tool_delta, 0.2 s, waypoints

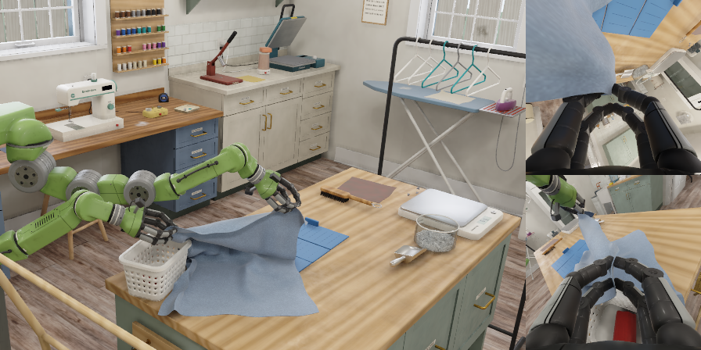R -232 814 1605, 91 38 18, 4 36 -93, 0, tips 19 -4 147, 18 6 146, -18 4 146, -18 -5 147. L 132 782 1772, 74 65 16, 21 -45 87, 0, tips 16 2 146, 18 -8 147, -18 -4 147, -18 5 147. Camera 1924, 2 36 93, 100 -5 0

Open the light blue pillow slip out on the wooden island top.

R496520501496500504501t499536474i500455464m500457463r500545463 L490469507501497507500t503467476i500548461m500545462r500455462
